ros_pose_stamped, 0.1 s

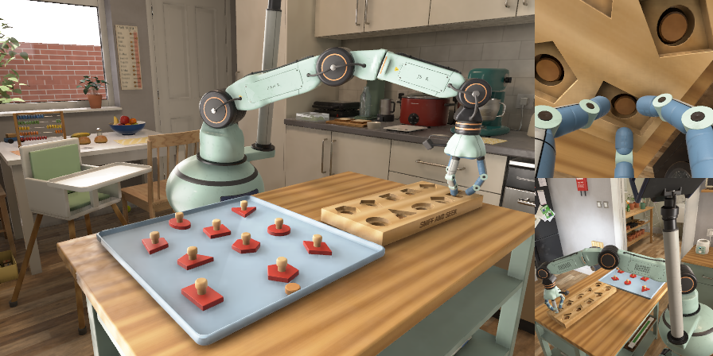R 569 365 930, 0 0 -100, 5 100 0, 30, tips 0 -23 146, 20 11 146, -19 12 146. Base. Camera 1022 -637 1224, -76 59 -26, 61 79 0
pose: {position: {x: 0.5694, y: 0.3651, z: 0.9296}, orientation: {x: -0.026, y: -1.000, z: -0.001, w: 0.001}}
gripper: {position: 0.0296}
thumb: {thumb_x: 0.0000, thumb_y: -0.0233, thumb_z: 0.1461}
index: {index_x: 0.0199, index_y: 0.0109, index_z: 0.1462}
middle: {middle_x: -0.0192, middle_y: 0.0116, middle_z: 0.1463}
base: {forward: 0.0000, left: 0.0000, turn_left: 0.000}

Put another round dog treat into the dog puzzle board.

pose: {position: {x: 0.5691, y: 0.3647, z: 0.9387}, orientation: {x: -0.026, y: -1.000, z: -0.001, w: 0.001}}
gripper: {position: 0.0304}
thumb: {thumb_x: 0.0000, thumb_y: -0.0235, thumb_z: 0.1461}
index: {index_x: 0.0201, index_y: 0.0112, index_z: 0.1463}
middle: {middle_x: -0.0197, middle_y: 0.0120, middle_z: 0.1468}
